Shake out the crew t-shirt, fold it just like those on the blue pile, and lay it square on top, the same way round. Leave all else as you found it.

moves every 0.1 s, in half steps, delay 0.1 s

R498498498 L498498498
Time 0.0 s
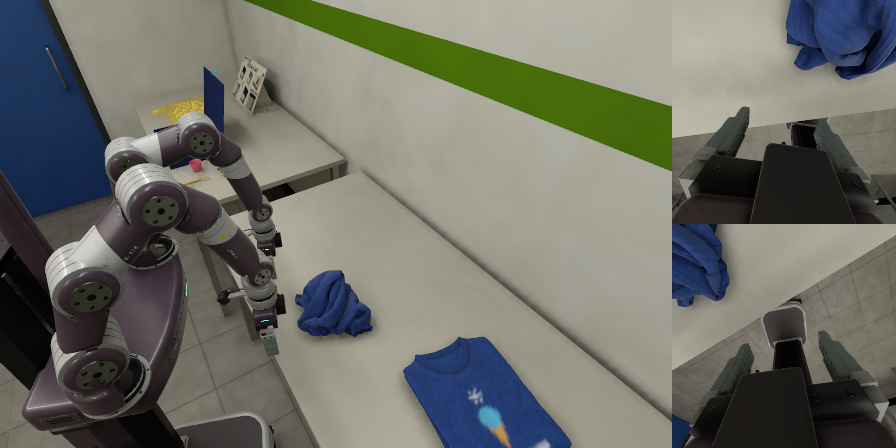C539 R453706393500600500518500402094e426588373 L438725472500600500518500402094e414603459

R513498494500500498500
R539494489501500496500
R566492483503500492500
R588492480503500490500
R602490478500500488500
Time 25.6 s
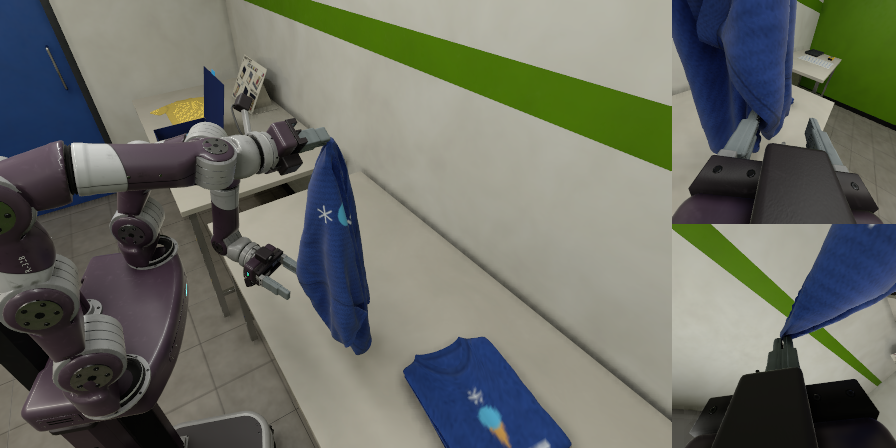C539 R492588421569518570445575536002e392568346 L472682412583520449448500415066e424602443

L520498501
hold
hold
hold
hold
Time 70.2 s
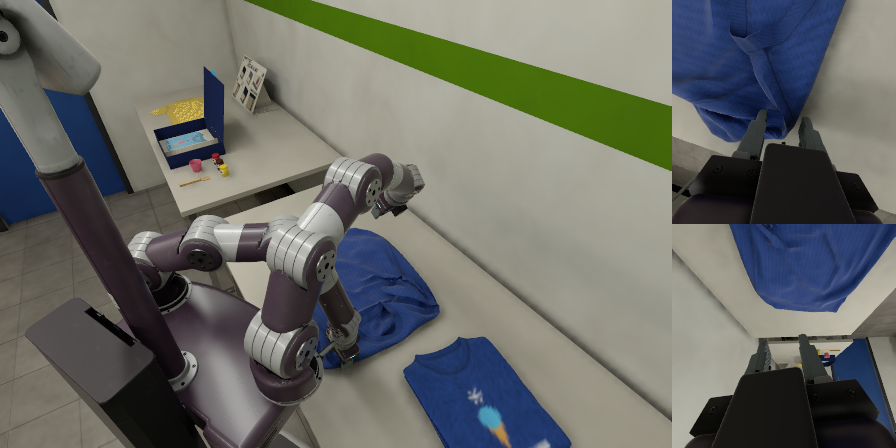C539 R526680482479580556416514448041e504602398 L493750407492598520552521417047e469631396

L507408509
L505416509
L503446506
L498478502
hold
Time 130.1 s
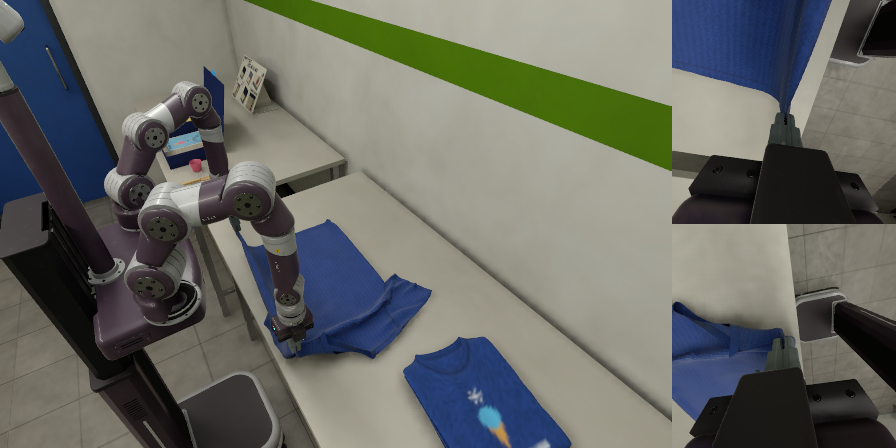C539 R462730399493600500415494448004e457604398 L396733528501600500415501448002e391606523

R478552483501500504500e517528492 L477556481495500505500e520558526
R478554487 L479554481
R478554489 L481554482
R478556489 L482552484500500500500
R484554488 L482550486
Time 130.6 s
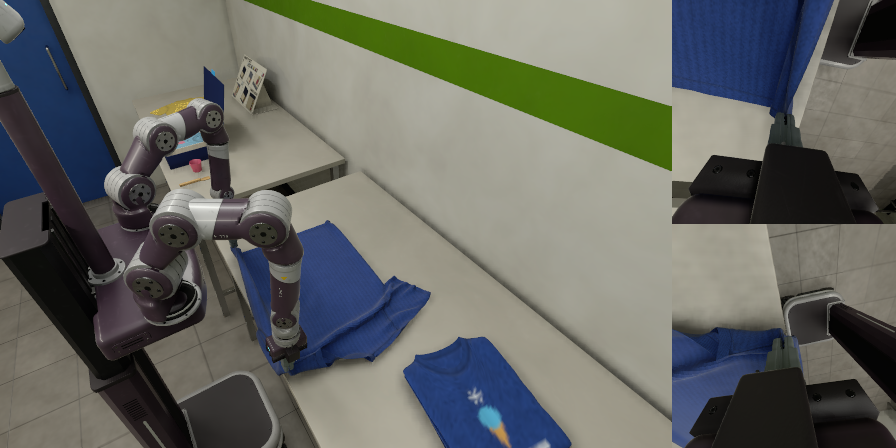C539 R456745394489599500415491448003e463618394 L391748524497600496415495448002e395622529

R489546491500500500500 L485538492
R491532495 L489524493
R494516499 L494512497
Re540510497
Re540504497
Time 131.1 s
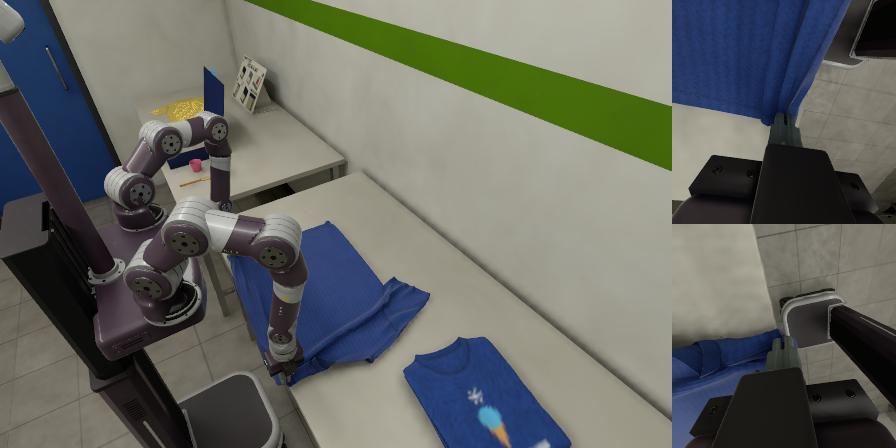C539 R454755392489599500415491448003e466629392 L388758522497600496415495448002e396631531

Re540504497
R498498498
hold
hold
hold
R498498500500500500534
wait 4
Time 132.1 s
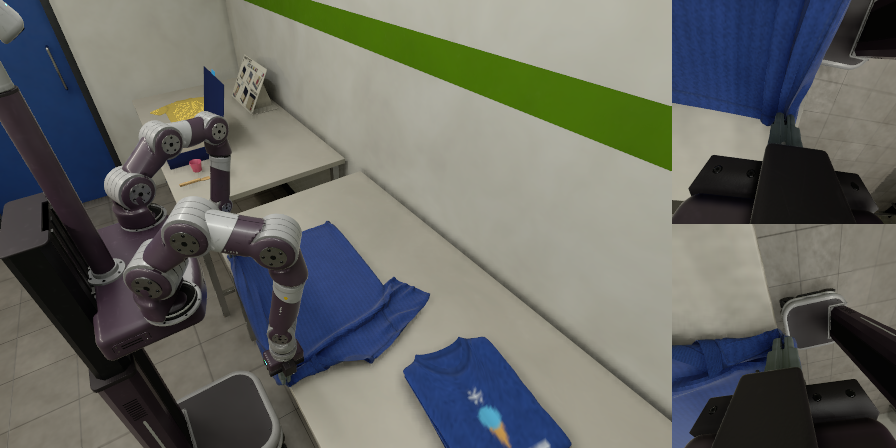C539 R454755393489599500415491448006e466629392 L388758522497600496415495448002e396631531

hold
hold
hold
R500482498
R502462498500500498500
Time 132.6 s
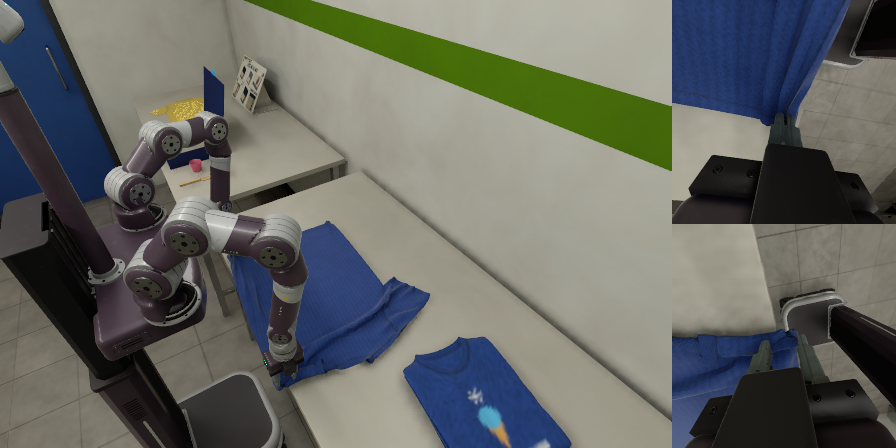C539 R454755392489599500415491448037e466629392 L388758522497600496415495448002e396631531

R506440497
R508428501501500496500
R523428509501500494500
R543438516499500490500
R558452523499500490500 L500498500
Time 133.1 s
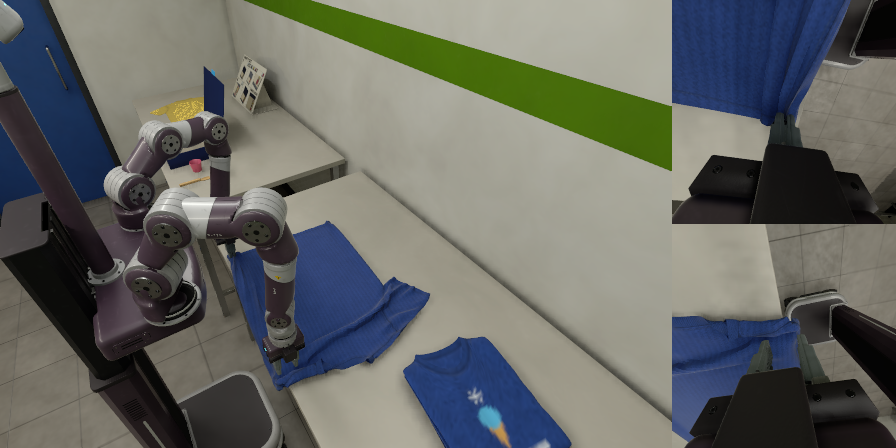C539 R458739393494600500415495448037e461614393 L388758521497600496415495448002e396631531

R564464526501500492500
R553476521501500494500
R536484515
R519490508
R504496501500500498500
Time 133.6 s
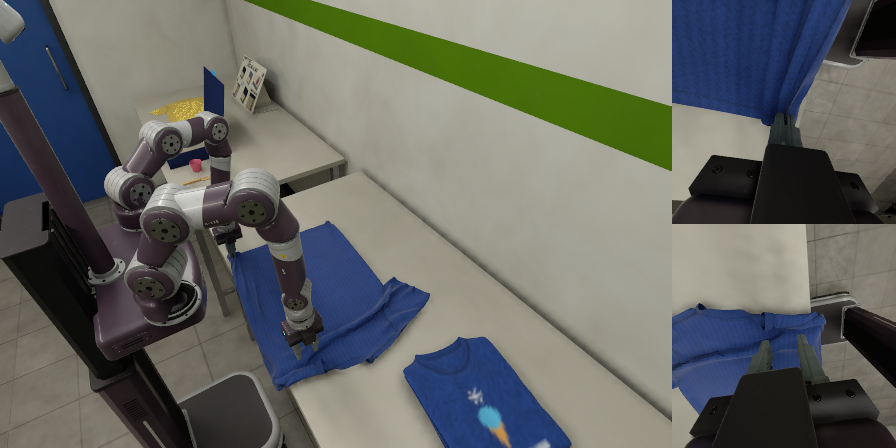C539 R471732399499600500415500448037e458606398 L388758522497600496415495448002e396631531

hold
hold
R493512509500500500507
R487526520
R482538531
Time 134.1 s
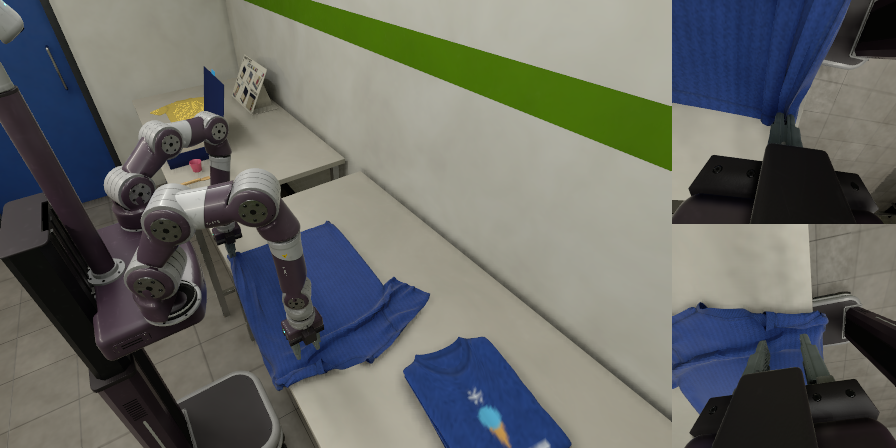C539 R470734400500600500415500448044e459607399 L388757522497600496415495448002e396631531

R479544537
R477552537
R478556531
R484562518
R495566505
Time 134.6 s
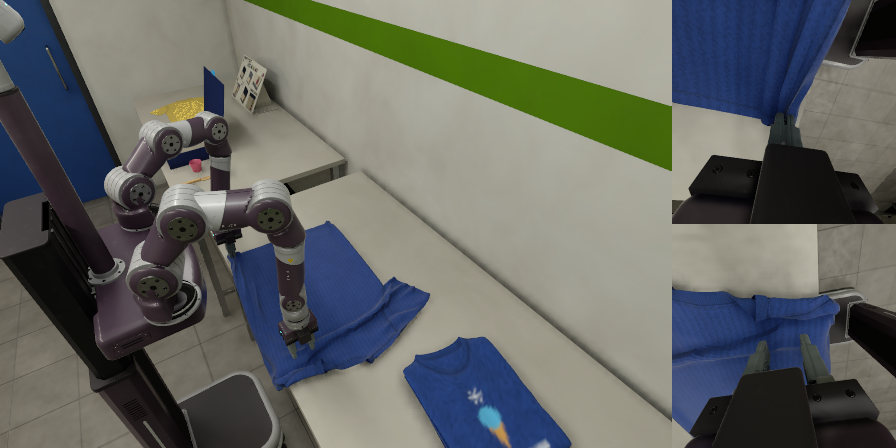C539 R465747409500600499415499448044e462619408 L388758522497600496415495448002e396631531

R499554496
R503536494
R506518487
R511506478
R518500465
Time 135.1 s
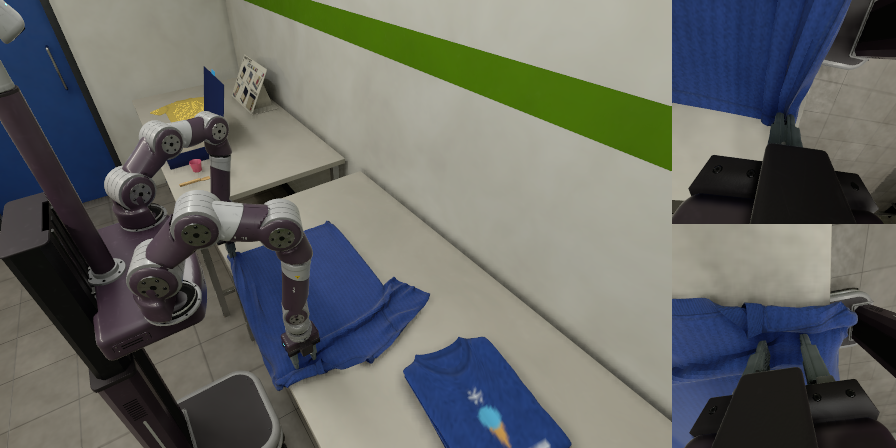C539 R466758408500600500415500448045e465631408 L388758522497600496415495448002e396631531

R520498457
R522500455
R524500456
R527500458
R527500458
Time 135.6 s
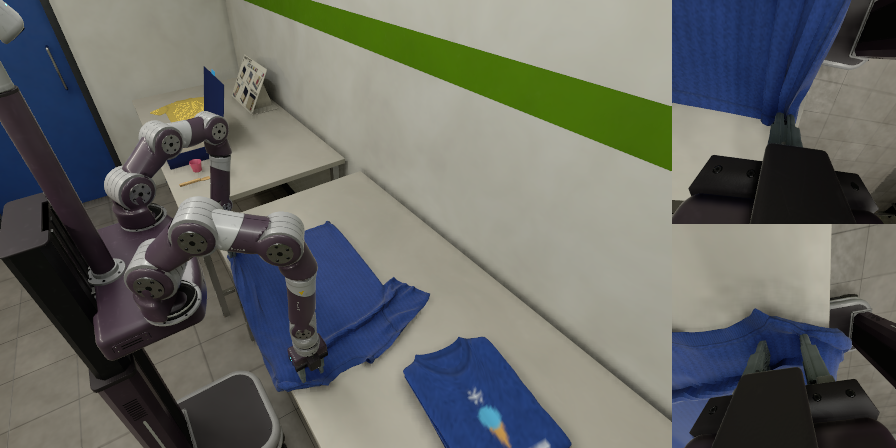C539 R473758397500600500415500448045e468632397 L388758522497600496415495448002e396631531

R524500456
R522500457
R516500466
R512498472
R512488472
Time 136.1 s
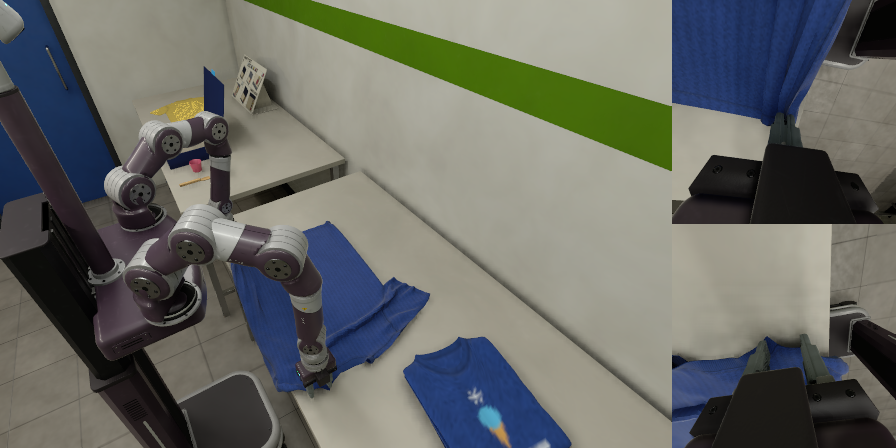C539 R478759387500600500415500448044e469633388 L388757521497600496415495448002e396631531

R512476472
R504452485
R492428501
R482418517
R475422526
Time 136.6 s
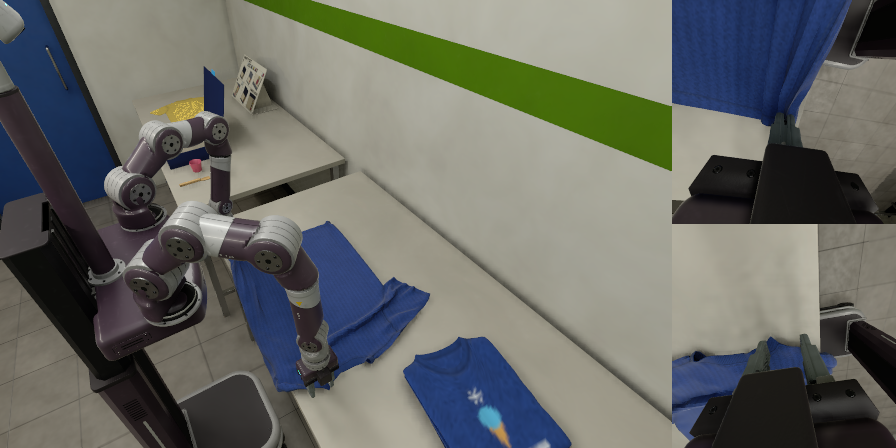C539 R479748383500600500415500448044e467624384 L388757521497600496415495448002e396631531

R475440526
R481460521
R489480510
R496492503
hold
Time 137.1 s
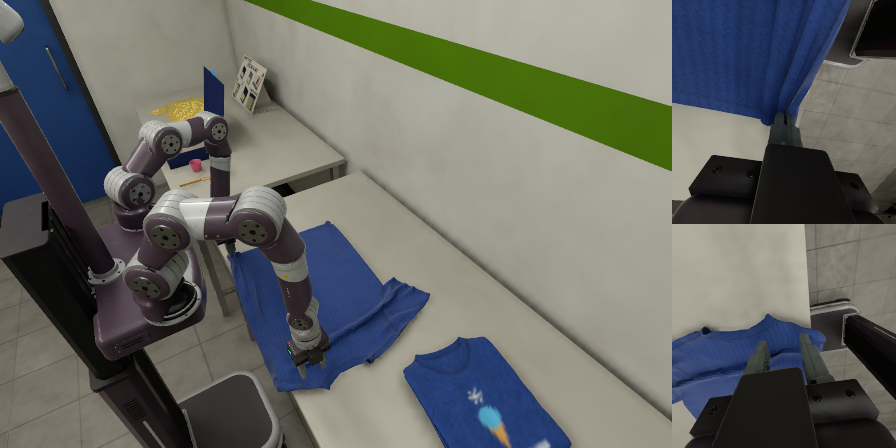C539 R475736388500600500415500448044e461611389 L388758522497600496415495448002e396631531

hold
R505492509500492500497
R517484520500482498507
R528480529500472498500
R535478534500466498500
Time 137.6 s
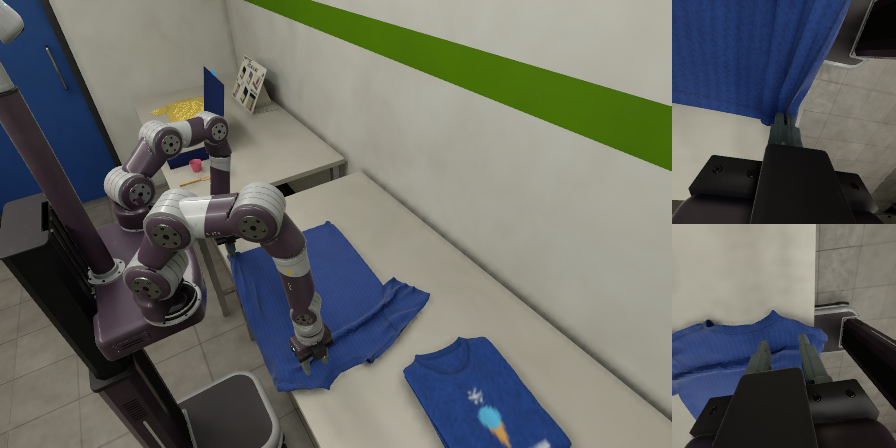C539 R478734391501600500419501441041e461610391 L388757521497600496415495448002e396631531

R537478537500464498500
R540478539499464496500
R540482541499464496500
R544486541502464498500
R545492536502464498500
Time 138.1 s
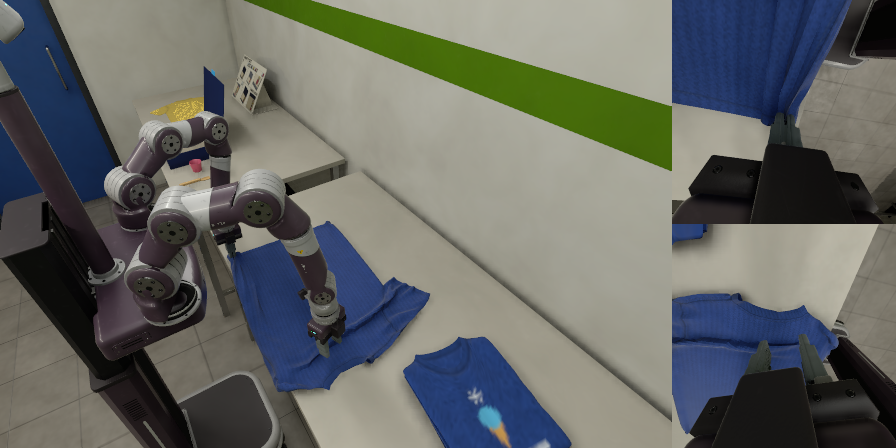C539 R488729401503600499443501418041e461607398 L388758522497600496415495448002e396631531

R545494534499462496500
R545496534499462496500
R545496534499464496500
R543500535499464494500
R543504533499464492500
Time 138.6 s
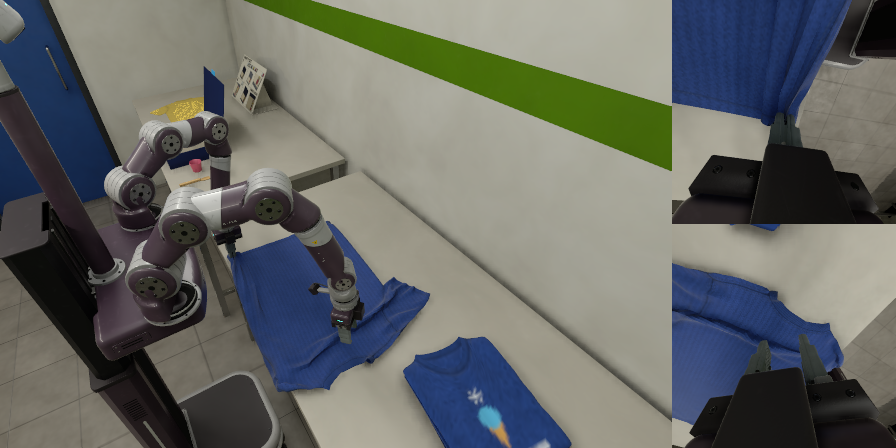C539 R501729410506600500474502404041e463610404 L388758522497600496415495448002e396631531

R542508531499464492500
R544512528497464494500
R546514528497464494500
R546516528499464492500
R548518528499464492500
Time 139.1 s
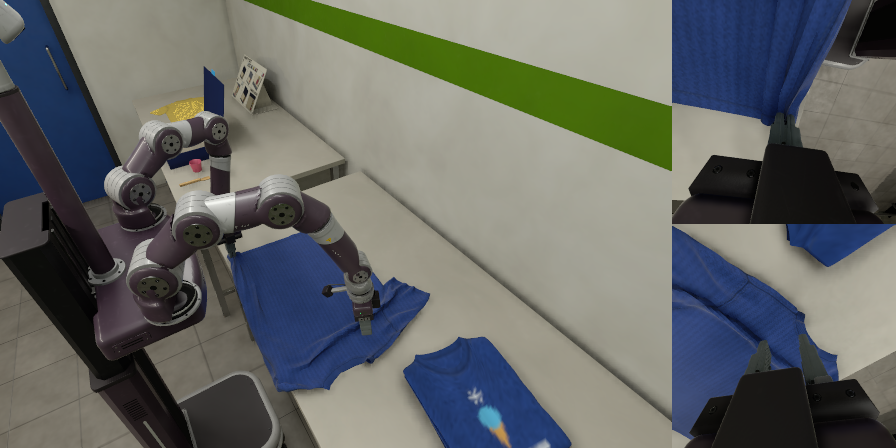C539 R513732419510599501507500400041e467617409 L388758522497600496415495448002e396631531

R548520528499464492500
R550522528499464492500
R548524526499466492500
R539522521499472494500
R526514515499480496500
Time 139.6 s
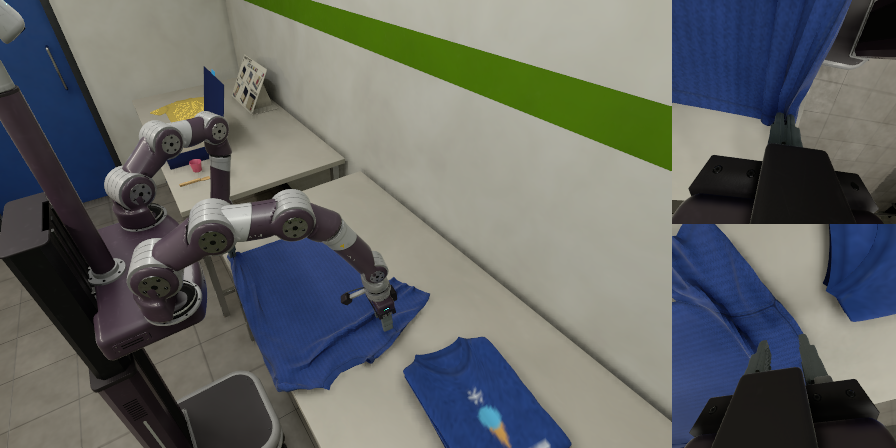C539 R526738426515599504538498408041e472628412 L388758522497600496415495448002e396631531

R513506506499490496500
hold
hold
hold
R498514500500502500500
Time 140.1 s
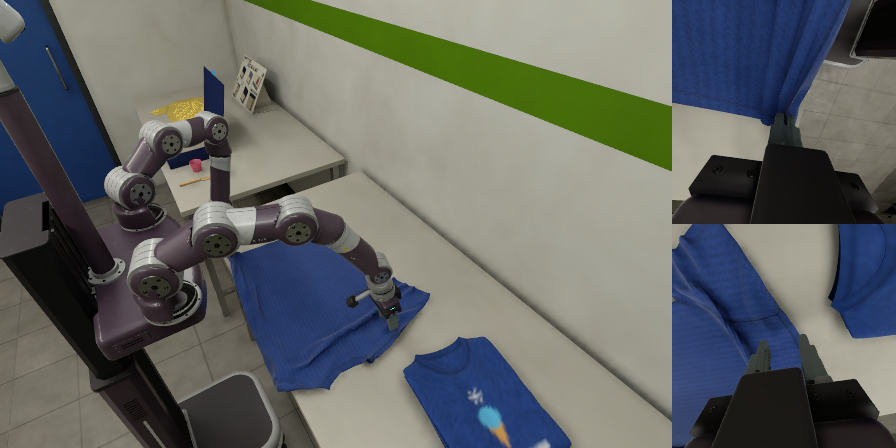C539 R529740427517598504544496410041e473632413 L388758522497600496415495448002e396631531

R498530500500504502500
R500548502500506502500
R502558502500508502500
R502564502501508504500
R502560502502508502500
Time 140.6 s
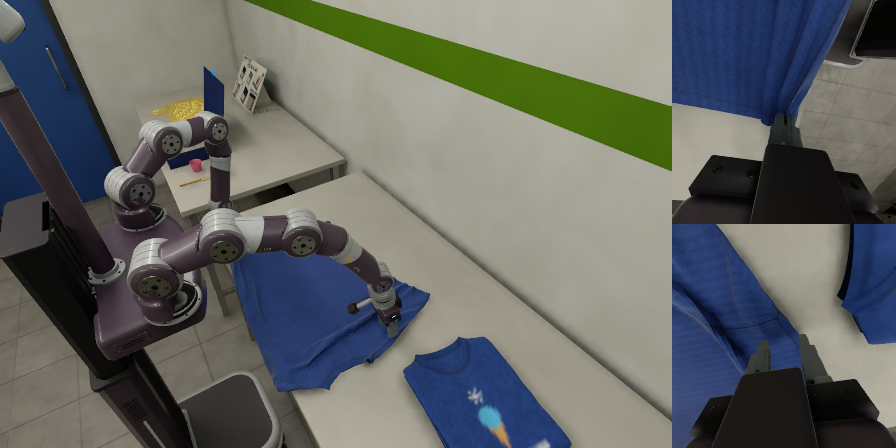C539 R529751428515599503540497408041e474641414 L388758522497600496415495448002e396631531

R500548500502506502500
R500532500500504500500
R498516500
hold
hold
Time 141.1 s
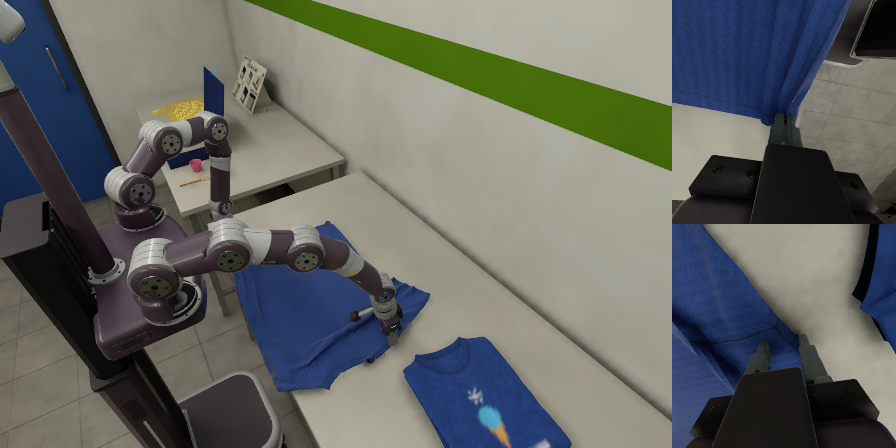C539 R530760428513599503537498407041e475653414 L388757522497600496415495448002e396631531

hold
R498500498500500500497
hold
R498500498500500500497
hold
R498500498500500500497
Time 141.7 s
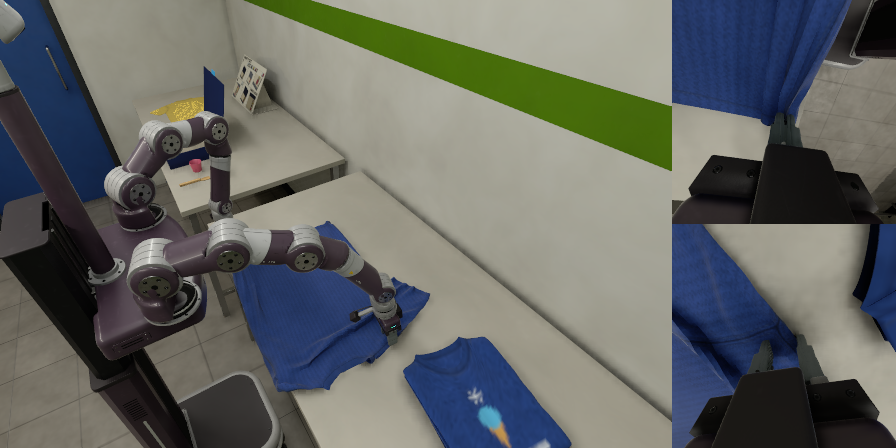C539 R530760428513599504537499407036e475653414 L388758522497600496415495448002e396631531

hold
R498500498500500500497
hold
R498500498500500500497
hold
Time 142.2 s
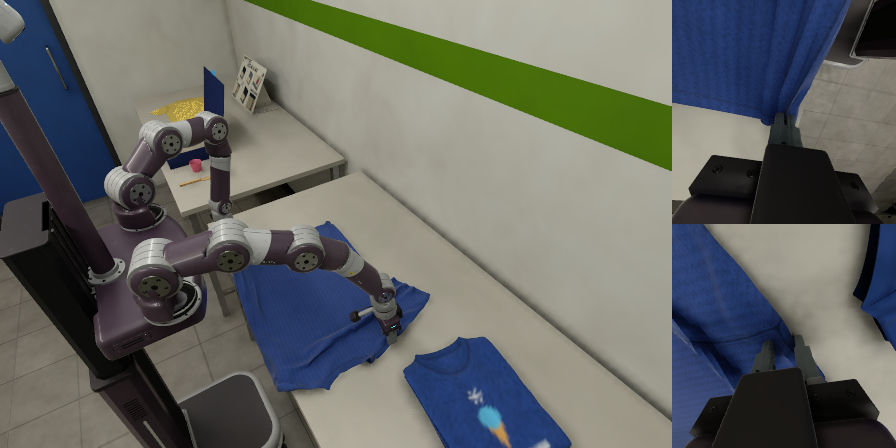C539 R530760428513599504536499407030e475654414 L388758522497600496415495448002e396631531

R498500498500500498497
hold
R498500498500500500497
hold
R498502498498500500497
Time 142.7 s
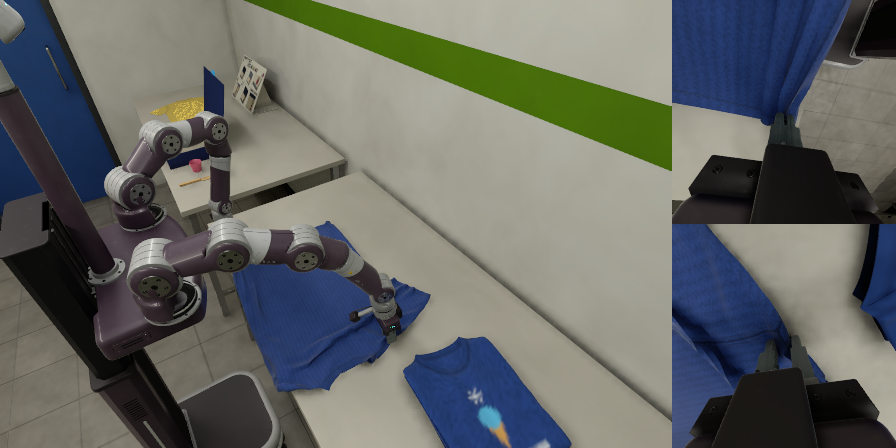C539 R530760428514599504536499407022e475653414 L388758522497600496415495448002e396631531

hold
R498500498500500500497
hold
R498500498500500500497
hold
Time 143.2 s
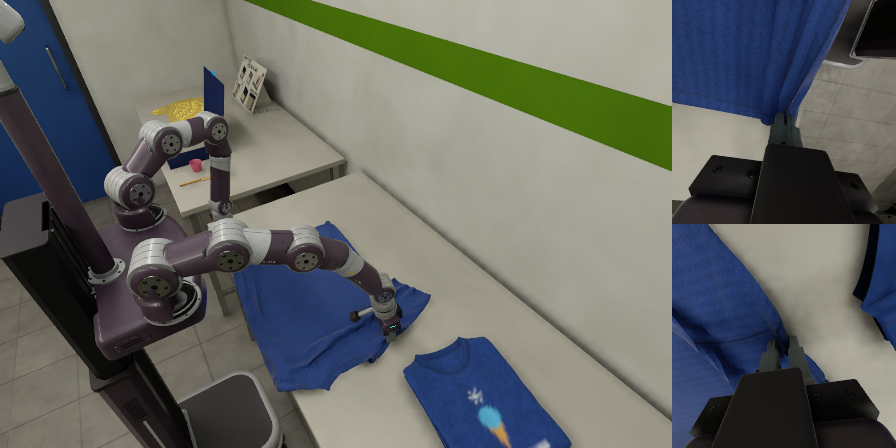C539 R530760428513599504536499407017e475654414 L388758522497600496415495448002e396631531

R498500498500500500497
hold
R498500498500500500497
hold
R498500498500498500497
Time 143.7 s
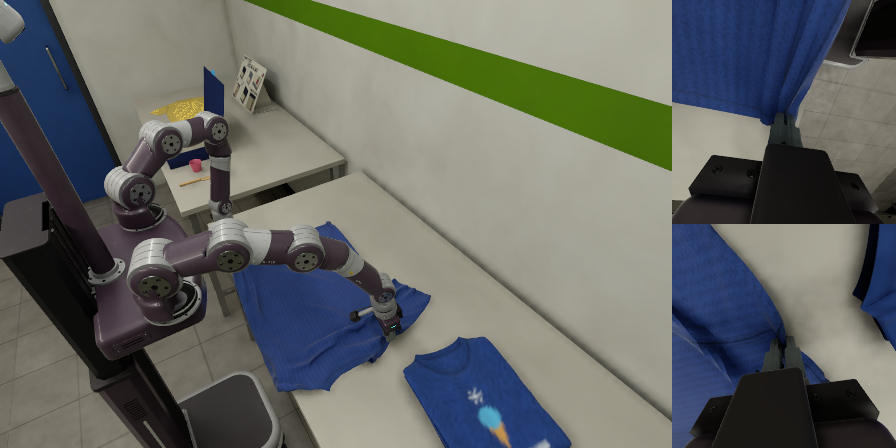C539 R530760428513599504536499407009e475654414 L388758522497600496415495448002e396631531

hold
hold
hold
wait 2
R502492500501500494500
R508484503502500488500
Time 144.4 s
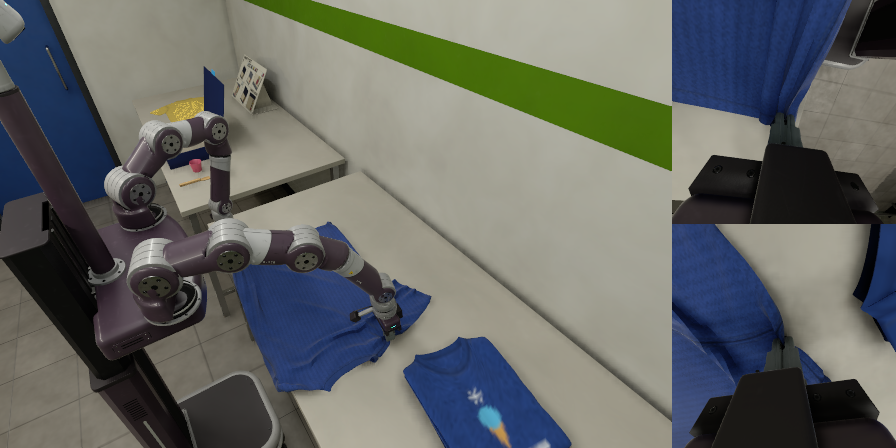C539 R530760428513599504537499407005e475654414 L388758522497600496415495448002e396631531

R519484508506500481500
R532488512507500477500
R543490516507500475500
R551492521506500473500
R551492519508500473500
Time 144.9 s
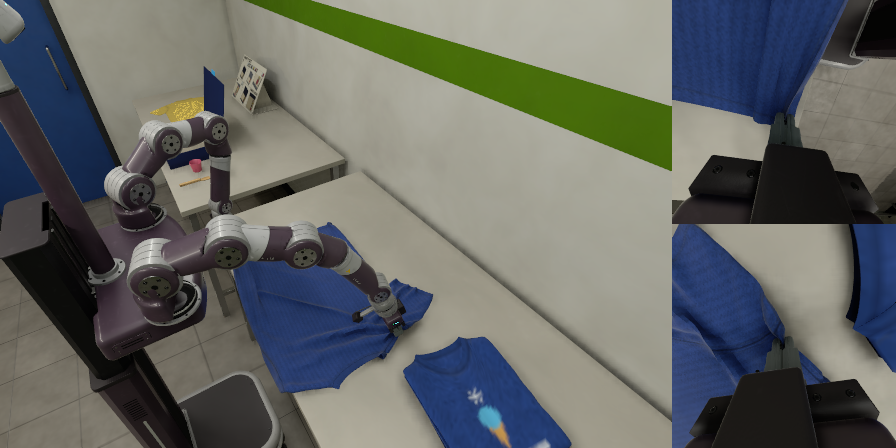C539 R538757432531595509536497407004e474651414 L388757522497600496415495448002e396631531

R547494518508500473500
R545494516508500473500
R543496518508500473500
R545496518508500473500
R545496518508500473500e482558498
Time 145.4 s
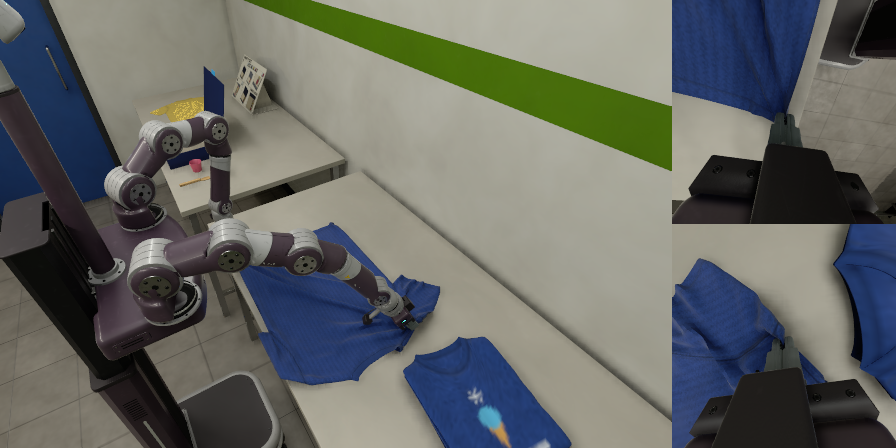C539 R550757437553584515535495407004e473657415 L388757522497600496415495448002e396631531

R536496515507500477500e477558495
R523498509506500483500e481546496
R513498504
hold
hold
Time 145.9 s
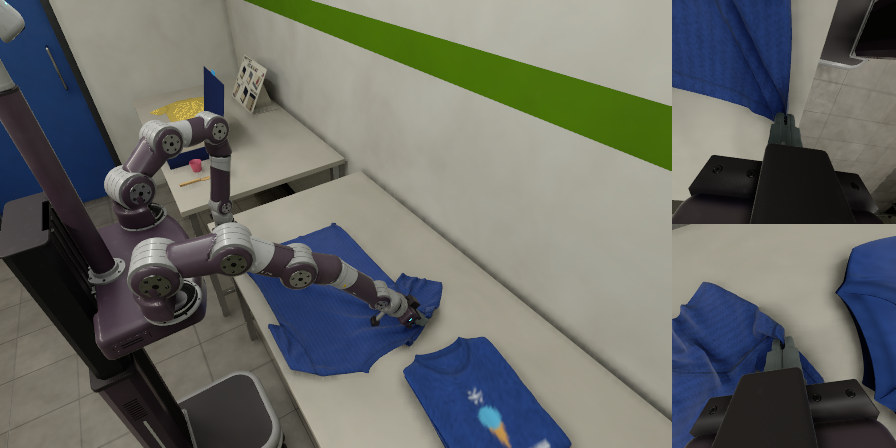C539 R558756440564575519534494406005e470668414 L388758522497600496415495448002e396631531

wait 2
L500500498
R497500496 L516500496
R496504497500500500500 L533498493
R495506495500500502500 L543498492500500502500
R497506496 L541498492
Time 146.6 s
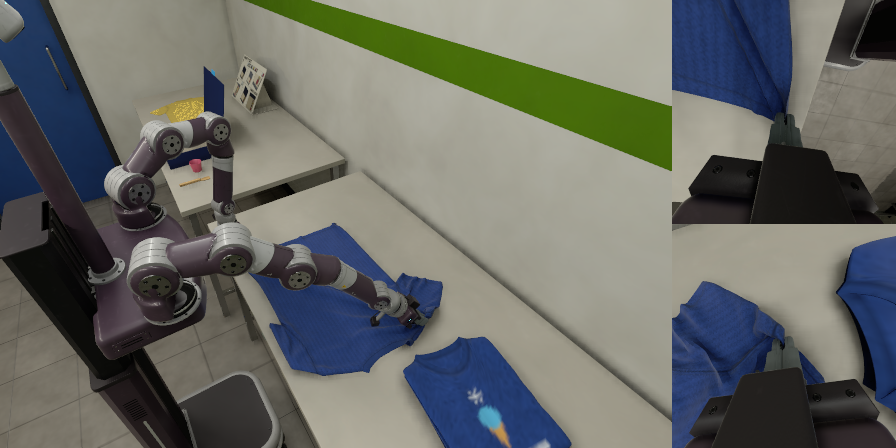C539 R557757440564575519534494406004e469669414 L392758521497600496415495448002e399631529

L524498495
L508498499
hold
hold
R497500496500500500533
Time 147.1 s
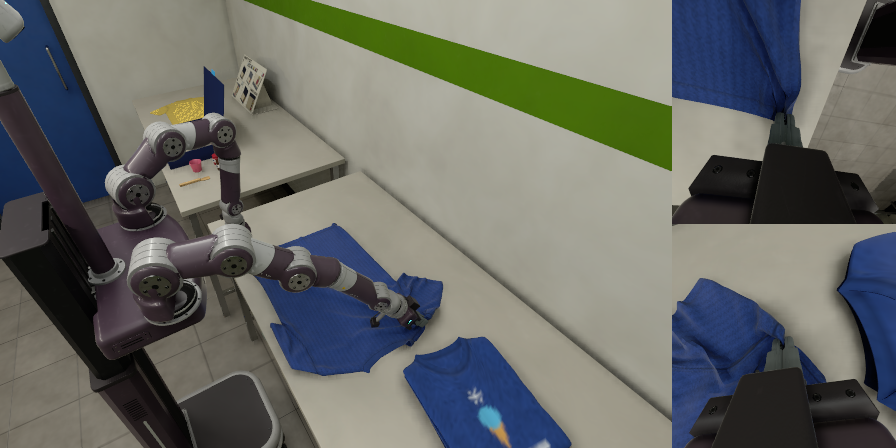C539 R557758440563575519534495406004e469670414 L398758520496600496415495448002e403631525

hold
hold
hold
hold
hold
R493482495497500508500
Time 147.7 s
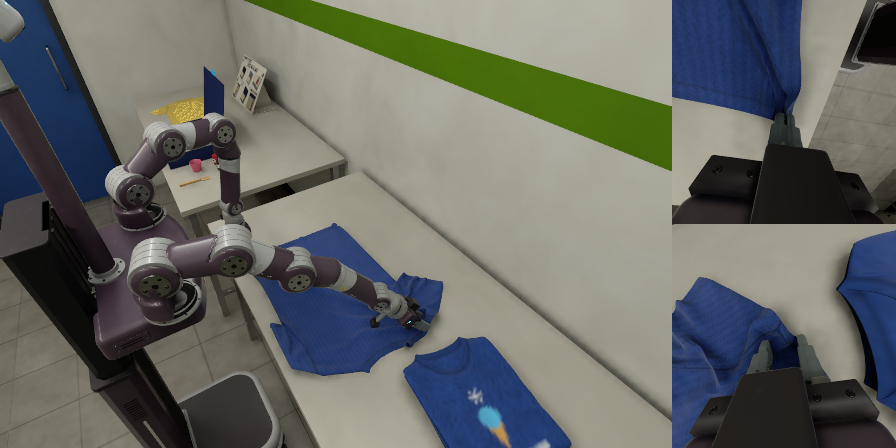C539 R557758440563575519534494406037e469671414 L398758520496600496415495448002e403631525

R485464492494500515500
R474434489494500517500
R464414491494500519500
R457402498497494521500
R451404509499490520500
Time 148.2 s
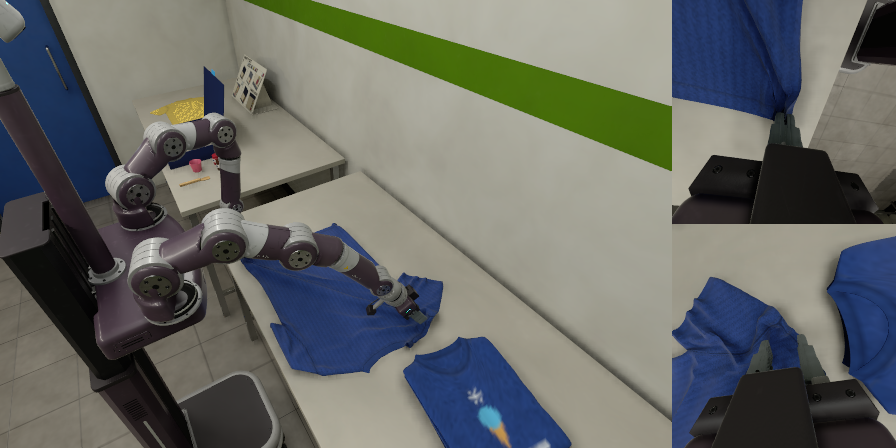C539 R551744438553583516535495407037e471652415 L398758520496600496415495448002e403631525

R446410521500488518500
R444414532502488516500
R443418540502490514500
R443420544502490512500
R444420546502490512500
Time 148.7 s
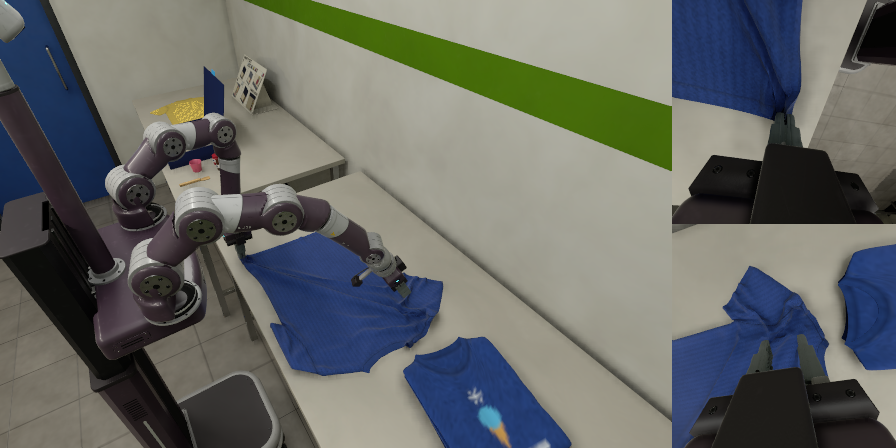C539 R538721445540589521544501410037e465627416 L398758520496600496415495448002e403631525

R444420546501492510500
R444418550501492510500
R442418550501492510500
R442418550501492510500
R444420550501492510500
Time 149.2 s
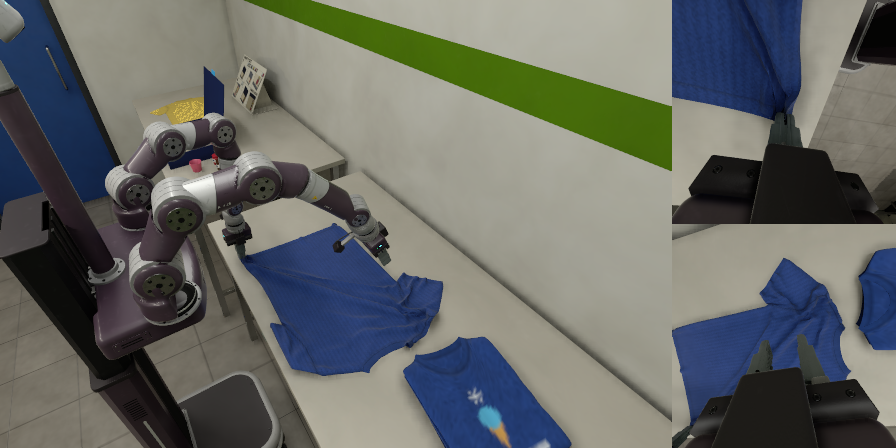C539 R525703457532591524550505413037e455609419 L398758520496600496415495448002e403631525

R444420548501492508500
R445424542501494508500
R452438533501496508500
R465456525501496506500
R482476515
